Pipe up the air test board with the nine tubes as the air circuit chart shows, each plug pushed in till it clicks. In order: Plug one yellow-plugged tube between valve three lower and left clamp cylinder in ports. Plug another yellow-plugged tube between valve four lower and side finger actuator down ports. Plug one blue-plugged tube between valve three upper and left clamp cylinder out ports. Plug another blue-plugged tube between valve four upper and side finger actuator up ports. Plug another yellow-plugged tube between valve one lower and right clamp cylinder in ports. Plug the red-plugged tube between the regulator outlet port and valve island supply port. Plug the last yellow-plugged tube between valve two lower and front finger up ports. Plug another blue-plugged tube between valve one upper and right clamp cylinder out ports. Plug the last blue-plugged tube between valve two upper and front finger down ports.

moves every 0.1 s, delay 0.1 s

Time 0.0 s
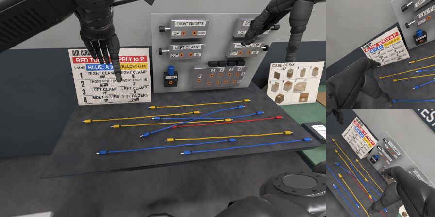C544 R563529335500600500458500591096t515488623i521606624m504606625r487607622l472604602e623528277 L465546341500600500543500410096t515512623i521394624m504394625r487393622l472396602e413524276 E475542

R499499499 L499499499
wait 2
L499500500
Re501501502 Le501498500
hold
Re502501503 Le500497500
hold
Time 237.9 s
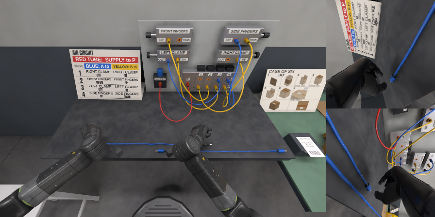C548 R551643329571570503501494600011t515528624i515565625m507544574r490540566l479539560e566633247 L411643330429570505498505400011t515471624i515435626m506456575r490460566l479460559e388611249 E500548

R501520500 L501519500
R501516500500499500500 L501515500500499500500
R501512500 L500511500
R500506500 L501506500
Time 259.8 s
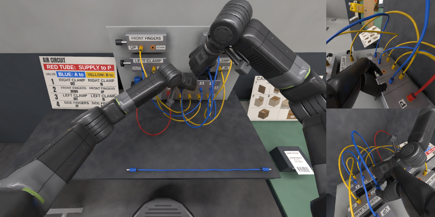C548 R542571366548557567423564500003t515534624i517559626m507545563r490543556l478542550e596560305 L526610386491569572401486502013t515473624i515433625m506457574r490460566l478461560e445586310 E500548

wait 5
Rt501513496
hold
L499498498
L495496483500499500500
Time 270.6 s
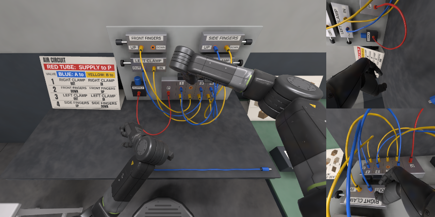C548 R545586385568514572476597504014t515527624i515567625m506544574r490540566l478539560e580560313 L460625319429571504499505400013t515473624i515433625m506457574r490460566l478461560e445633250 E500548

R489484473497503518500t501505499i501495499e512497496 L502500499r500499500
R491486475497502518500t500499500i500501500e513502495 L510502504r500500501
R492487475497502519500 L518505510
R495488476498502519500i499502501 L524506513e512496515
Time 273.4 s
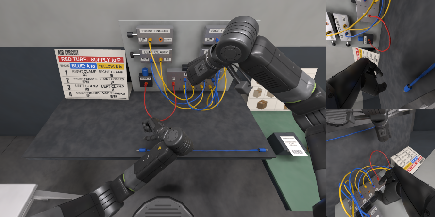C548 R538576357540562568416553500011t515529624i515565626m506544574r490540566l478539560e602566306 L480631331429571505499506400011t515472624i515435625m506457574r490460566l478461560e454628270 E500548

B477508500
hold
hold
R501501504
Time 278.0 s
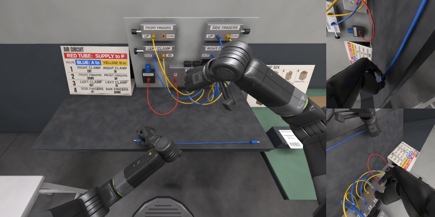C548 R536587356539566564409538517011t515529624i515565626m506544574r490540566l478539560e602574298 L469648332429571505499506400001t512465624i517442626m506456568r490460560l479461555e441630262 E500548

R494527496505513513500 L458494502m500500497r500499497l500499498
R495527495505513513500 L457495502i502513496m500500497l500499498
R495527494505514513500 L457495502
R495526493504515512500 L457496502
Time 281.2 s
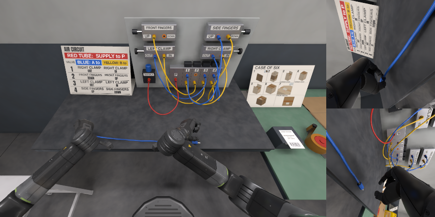C548 R538635331571570504500495600011t515529624i515565626m506544574r490540566l478539560e568626269 L398645338429571504500506400003t514467625i517442626m506455563r490457556l478458551e389612246 E500548

hold
hold
hold
R501511499500501500500
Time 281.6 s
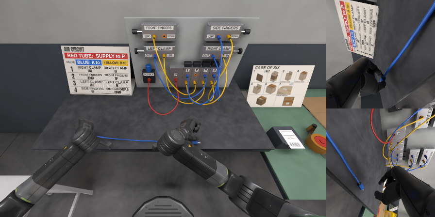C548 R538635331571570504500495600011t515529624i515565626m506544574r490540566l478539560e568626269 L398645338429571504500506400003t514467625i517442626m506455563r490457556l478458551e389612246 E500548

R501523499500502501500
R501528498500502501500
R501525499501502500500
R500522499
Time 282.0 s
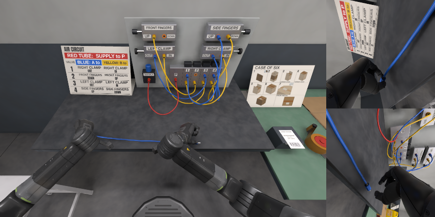C548 R538643331571571502503494600011t515529624i515565626m506544574r490540566l478539560e568627266 L399645338429571504500506400003t514467625i517442626m506455563r490457556l478458551e389612246 E500548

R500520499500501500500
R501516500
R501512500
R501506500
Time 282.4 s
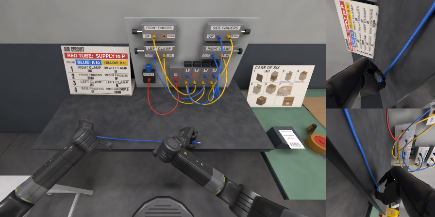C548 R538651331571570501504494600011t515529624i515565626m506544574r490540566l478539560e567628263 L399645338429571504500506400003t514467624i517442626m506455563r490457556l478458551e389612246 E500548

hold
Rt502499501
Rt503499501
hold
Rt503504501i501494500
Rt502504501
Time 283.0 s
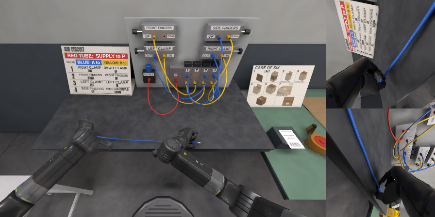C548 R537652331571570501504494600010t513529624i515565626m506544574r490540566l478539560e567628263 L399645338429571504500506400003t514467624i517442626m506455563r490457556l478458551e389612247 E500548

Rt502505500i501493500 Lt502485495i501512496
Rt502507500i500493500
Rt502508499i500493499
Rt503507498i501493498
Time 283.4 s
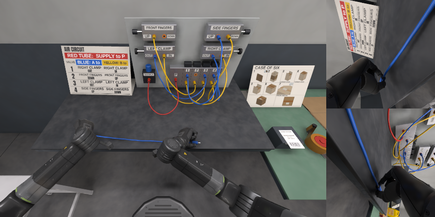C548 R537652331571571501504494600004t513532625i515559627m506544574r490540566l478539560e567628263 L399645338429571504500506400003t514466624i516442626m506455563r490457556l478458551e389612247 E500548

Rt504517494i503484493m500499497r500500498l501501498
Rt505526489i505475488m500500497r500500497
R501494500500498501500t505528488i505472486m500500497l501501497 L501495501500502500500
R499480502500496501500m500500497r500500497 L501487502500506500500
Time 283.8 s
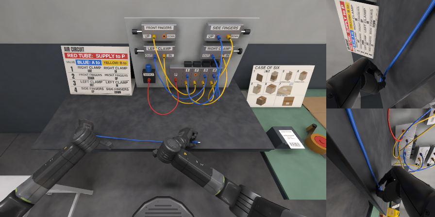C548 R537652331571571501504494600001t513535624i516558626m506544572r490540564l479540558e567628263 L399645338429571504500506400003t514466624i516442626m506455563r490457556l478458551e389612246 E500548

R497467504500492500500t504524491i504475489m500500497r500500497l500500498 L502477503500509500500
R497461505500489500500t504516495i502483494m500500497l500500498e504496509 L502470505500512500500
R498460506500487500500t504512497i501486495m500500497r500500497l500500498e504497507 L502465507500515500500
R498460508500486500500i500486495m500500497l500501498e503497507 L503462507500517500500
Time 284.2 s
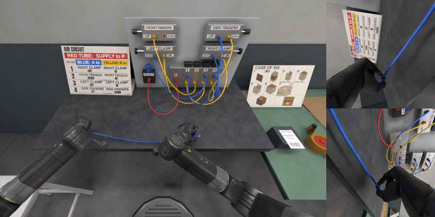C548 R536639332570571510492494599001t512535624i518558626m506544568r491540561l479540555e569627265 L399635340431571514486506401003t514466624i516442626m506455563r490457556l478458551e384608246 E500548

R497462508500484500500t504513496m500500497r500501497l500501498e500498504 L504461508500518500500
R497463509500483500500m500500497l500501498e502497505 L504460509500519500500t502485495i502515495
R497466509500483500500t504516495i502485494m500500497l500501498 L504461509500519500500t502482494i503517494
R497467510500483500500t503514495i502486495m500501498r499501498l500501498 L506462509500519499500t503480492i504520492
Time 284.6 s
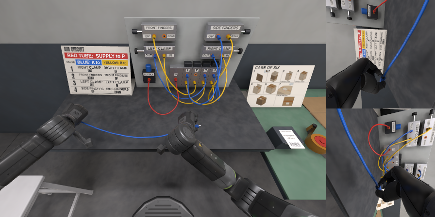C548 R534624337566571525470494595002t513534625i516558626m507544565r491541558l479541553e570626267 L401620344436570531461505408003t514466624i516441626m506455563r490457556l478458551e375595246 E500548

R496469509500482500500 L507464509500519499500t503477491i504523490
R495469510500482500500m500501499r499501499 L508464509500519500500t504475490i504525489
R494470510500481500500t503517495i503484494r500502499 L508465509500519500500t504474489i502528487
R493472510500481500500t503515496i502486495 L508467510500519499500t506474489
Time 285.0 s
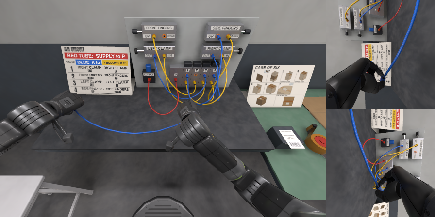C548 R532611341558571541447494584003t514533624i516558626m507545563r490542556l478542551e573623273 L404605348447571547438505422001t512464624i518442626m506455563r490457556l478458551e367579246 E500548

R495478508500485500500i502485494 L507473508500515499500t507474489
R498488504t502514496i501486495 L504485504
L502496501500502500500t507477491i504524490
Ri502487495 Lt506485495i503517494m500500499
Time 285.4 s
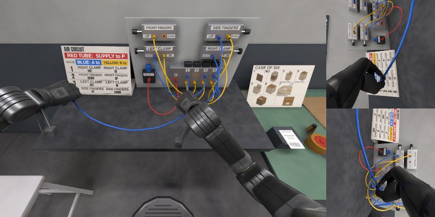C548 R529604344550571550433495574003t514533625i516558626m507545563r490543555l478542551e576619278 L406597351456571555426506433001t512465624i516442626m506455563r490457556l478458551e364570246 E500548

Lt505488496i502513495
Li502514495
hold
R502500500 Lt502488496
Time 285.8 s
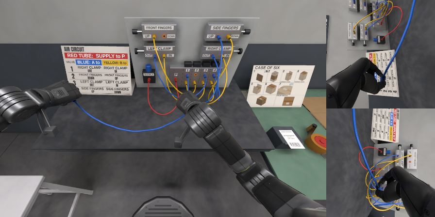C548 R529604344550571550434495574003t514533625i516558626m507545563r490543555l478542551e576619278 L406597351456571555426506433002t515465624i516441626m506455562r490457556l478458551e365570246 E500548

hold
R502500500
hold
hold
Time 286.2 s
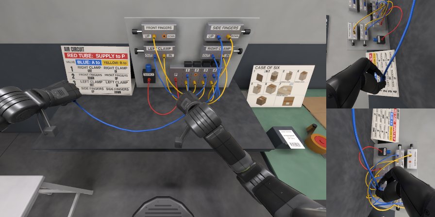C548 R530604344550571550434495575003t514533625i516558626m507545563r490543555l478542551e576619278 L406597351456571555426506433002t515465624i516441626m506455562r490457556l478458551e365570246 E500548

Lt500487496
B502499500
B511497500
B525492500
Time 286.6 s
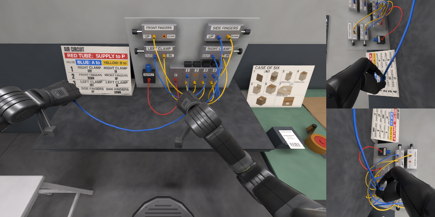C548 R530604344550571550434494575003t514533625i516558626m507545563r490543555l478542551e576619278 L406597351456571555426506433003t514466624i516441626m506455562r490457556l478458551e365570246 E500548

B539487500
B547484499
B550484499
B546485499
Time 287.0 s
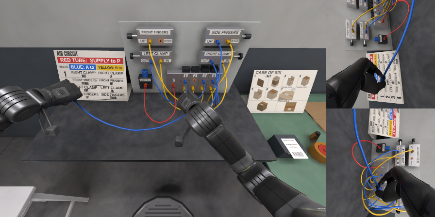C548 R530604345550571550434495575003t514533625i516558626m507545563r490543555l478542551e576619276 L406597352456571555426506433003t514466624i516441626m506455562r490457556l478458551e364571245 E500548

B536488500
B521493500
hold
hold
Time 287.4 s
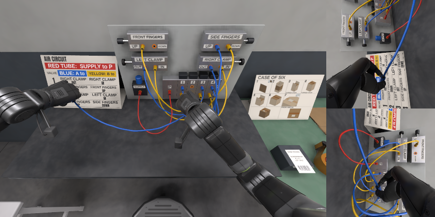C549 R529605343550571549434495575003t514533625i516558626m507545563r490543555l478542551e575619275 L405597350456571555426505433003t514466624i516441626m506455562r490457556l478458551e363569243 E500548

hold
hold
hold
hold
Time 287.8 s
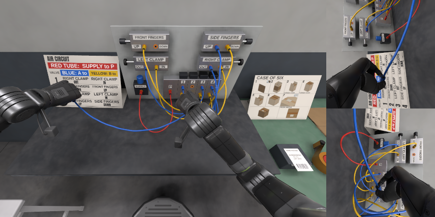C548 R530604345550571550434494574003t514533625i516558626m507545563r490543555l478542551e576619279 L406597352456571555426506433003t514466624i516441626m506455562r490457556l478458551e365570247 E500548

hold
hold
hold
hold
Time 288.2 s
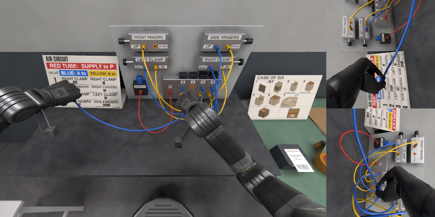C548 R530604344550571550434495575003t514533625i516558626m507545563r490543555l478542551e576619278 L406597351456571555426506433003t514466624i516441626m506455562r490457556l478458551e364570246 E500548

Lt500487496
hold
hold
hold
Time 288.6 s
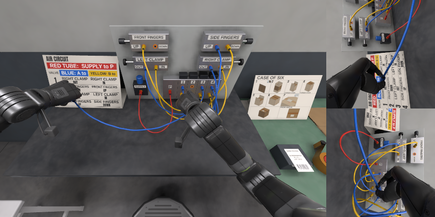C548 R530604344550571550434495575003t514533625i516558626m507545563r490543555l478542551e576619278 L406597351456571555426506433002t513465624i516441626m506455562r490457556l478458551e365570246 E500548

hold
hold
hold
R503502505498494497500 L520489504499505501500
R505504509496488493500 L539478507498510502500
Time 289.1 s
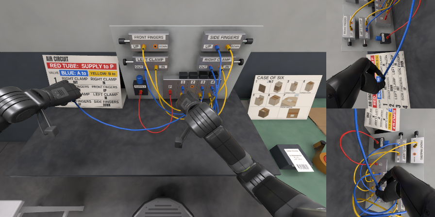C548 R530604344550571550433495574003t514533625i516558626m507545563r490543555l478542551e576619278 L406597351456571555426505433002t513465624i516441626m506455562r490457556l478458551e365570246 E500548

R506506513495485491500t502516495i502485495 L552472510498513503500t502486496i503516495
R506506513495485491500t502514495i502487495 L552473511498513504500t502488496i503515495
R505506513495485491500 L550474511498513503500
R505506513495485491500i502486495 L549474510498513503500t502487496
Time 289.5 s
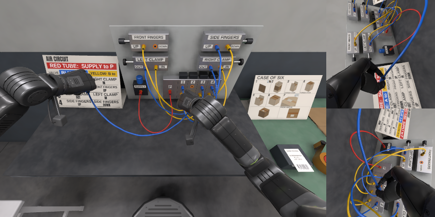C548 R531607349548568555420509559003t513534624i516558626m507545563r490543555l478542551e582615280 L426586355463571560415500448002t513466624i517442626m506455562r490457556l478458551e371580262 E500548

R505506513495486492500 L548475510498513502500t502486495i501515494m500500501
R506506514495486492500t502517495i502484494 L549475510498513502500t502487496i501514495
R507507515495485491500t502515496i502486495 L550476511498513503500
R507508516495485491500i502485495 L551476512499513503500t503487496
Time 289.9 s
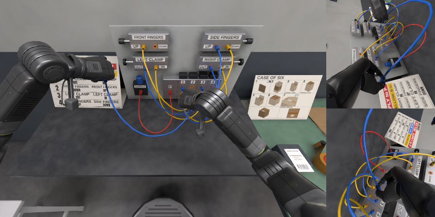C548 R533610356545566560412524540003t513534624i516558626m507545562r490543555l478542551e587611283 L446577360472572564407496464002t512466624i516442626m506455563r490457556l478458551e383581282 E500548

R507507517495486492500t503518494i503482493 L550478513498513503500t503486496i503515495
R507508518495486492500t503520493i503479492 L550479514498513502500t503487496i502514495
R508509519495486492500t503523491i504477490 L549481515498512502500t503486496i502515495
R508510521495486492500t504525490i504475488 L548483517499512502500t503483494i502518493
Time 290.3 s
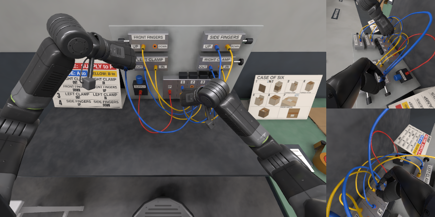C548 R535613363541566564409537520002t513534624i516558626m507545562r490543555l478542551e590605287 L467568366481573566402491482002t513466624i516442626m506455563r490457556l478458551e398576299 E500548

R508510524496488493500t504528489i505473487 L545487519499511502500t504480493i504520492
R507509525497489493500 L540490521499509502500t504478491i504523490
R506508526497491495500t504525490i504476489 L532493522500507501500t505476490i505525489
R505505526498493496500t504521492i503479491 L525494522500506501500t505474489i503528487
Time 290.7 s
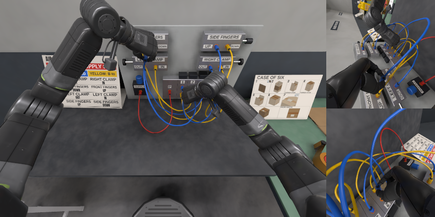C548 R538618373537565566412547502002t512535624i517557626m507545562r490543555l478542551e590600291 L484564374488574567401487496001t512464623i520442626m506455563r490457556l478458551e413569309 E500548

R503503525499496498500t505519493i502481492 L516497522i502528487
R501502523499498499500t506521492i502479491 L508498522500502500500t507474489
R500500523500499499500t506520493i503481492 L502499522
R499499521t504514496i501487495 L500499520t507477491i505525489
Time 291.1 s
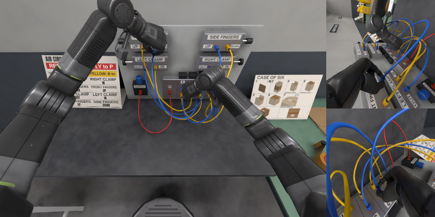C548 R540620384535566566413550496002t512534624i518557626m507545562r490543555l478542551e587596296 L491563384490574567401486501001t512465623i516442626m506455563r490457556l478458551e422565313 E500548

R499498513t504514495i500485494 L499498513t506484495i503518493m500500499
Rt504513496i501486495 Lt505488496i502514495
hold
Rt503514496
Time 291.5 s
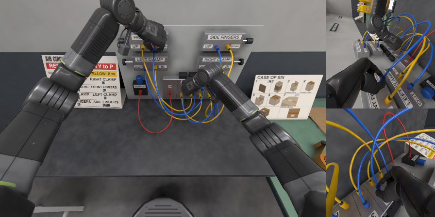C549 R539620389535566567413550496003t514534624i516558626m507545562r490543555l478542551e584594299 L491563389491574567401486501002t514466624i516442626m506455562r490457556l478458551e425563314 E500548

Lt503487496
hold
hold
R498499499
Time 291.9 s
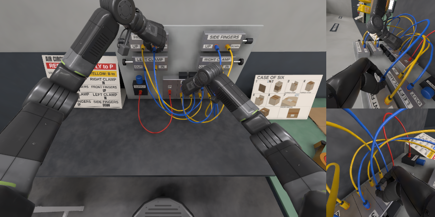C548 R540620389535565567413550496003t514534625i516558626m507545562r490543555l478542551e584594299 L491563389490574567401486501003t514466624i516442626m506455562r490457556l478458551e425563314 E500548

L499499499
R499498498
hold
hold
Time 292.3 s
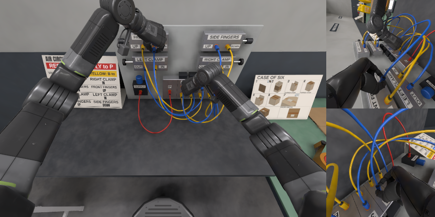C548 R539620389535565567413550496003t514534625i516558626m507545562r490543555l478542551e584594299 L491563389490574567401486501003t514466624i516442626m506455562r490457556l478458551e425563314 E500548

Rt501514496
hold
hold
hold
hold
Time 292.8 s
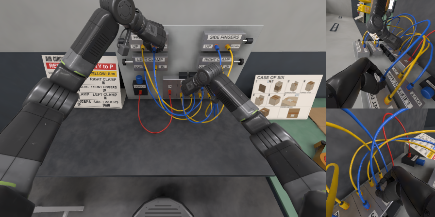C548 R539620389535565567413550496003t513534625i516558626m507545562r490543555l478542551e584594299 L491563389490574567401486501003t514466624i516442626m506455562r490457556l478458551e425563314 E500548

hold
Lt501487496
hold
R499500501501501500500 L500499501497501500500
R499501503503503500500 L500498504494502500500
R500502504503503500500 L500498505494502500500
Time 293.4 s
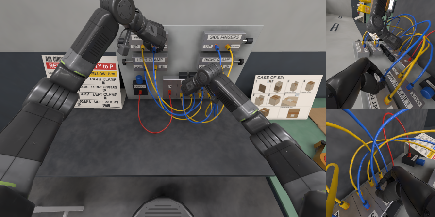C548 R539620389535565567413550497003t513534625i516558626m507545562r490543555l478542551e584594299 L491563389491574566401486502003t514466624i516442626m506455562r490457556l478458551e426563314 E500548

R500500505 L500498506
R500499505501500500500 L500499504
R500498505503499500500 L500499502
R501499504504498500500 L499499500503500500500
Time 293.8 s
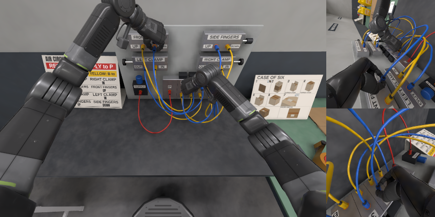C548 R539620391537563568413550501003t513534625i516558626m507545562r490543555l478542551e582594299 L491563392492578562401486504003t514466624i516442626m506455562r490457556l478458551e429560315 E500548

R501499504504498500500 L499499499506501500500
R501498504t501516495i503484494 L499500500509501500500
Rt500519494i503481493 L499501501509501500500
Rt501521492i504479491 L499500503507501500500
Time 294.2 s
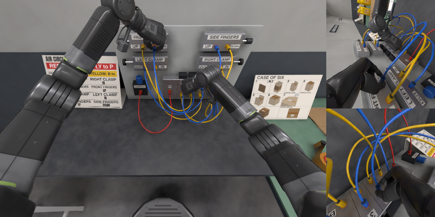C548 R539620393535560571413550501003t514534625i516558626m507545562r490543555l478542551e583595299 L491563392492573567401486504003t514466624i516442626m506455562r490457556l478458551e427562315 E500548

Rt502524491i505476490 L499499504t502485495i503515494m500500501
Rt502526489i505474487 Lt501482494i503518493
Rt503528488i505472486 L499498503t501479493i504520492
Lt501476491i504523490
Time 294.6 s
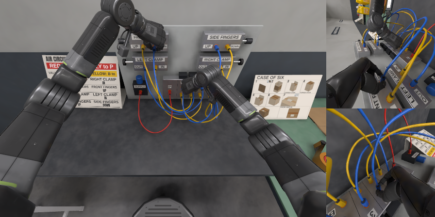C548 R540620394535560571413550501002t513534624i516558626m507545562r490543555l478542551e583595299 L491563394493569572401486504003t515466624i516442626m506455563r490457556l478458551e426564315 E500548

Ri505473487 Lt502474490i504526489
Lt502473489i502527487
hold
Lt503474489i505528487
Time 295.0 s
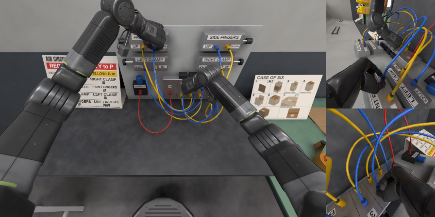C548 R540620394536560572413550501002t513534624i516557626m507545562r490543555l478542551e583595299 L491563394493569572401486504002t514465624i516442626m506455563r490457556l478458551e426564315 E500548

hold
Rt504530487i506471485 Lt503471487i505530485
R500498504t506540479i508461476 L499498503t505461479i508539476
R500498507t507541478i509460475 L498498506t506460478i508540475
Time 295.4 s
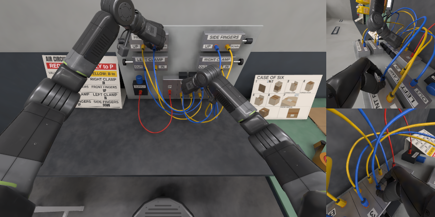C548 R540620394536560571413550501002t513534624i516557626m507545562r490543555l478542551e583595299 L491563394493569572401486504002t514465624i516442626m506455563r490457556l478458551e426564315 E500548

R500498508t507541477 L498498507
R500498506501499500500i508460474 Li508541474
Rt506540478
hold
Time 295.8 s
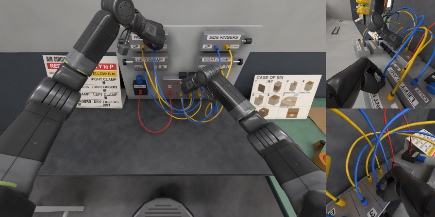C548 R540620396535560571413550501001t513536624i516558626m507545562r490543555l478542551e582594301 L490563396493569572401486504000t514464623i517441626m506455563r490457556l478458551e427563316 E500548

hold
hold
R501499508 L498499507
R501498510 L498499510
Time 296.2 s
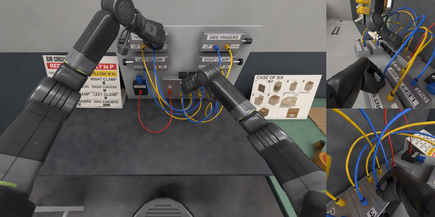C548 R540620396535560572413550500001t513536624i517558626m507545562r490543555l478542551e582594301 L490563396493569572401486504000t514464623i517441626m506455563r490457556l478458551e427563316 E500548

R500498512 L498499512
R500498513 L498499513
R500499513 L497499514
R500498512 L497500514
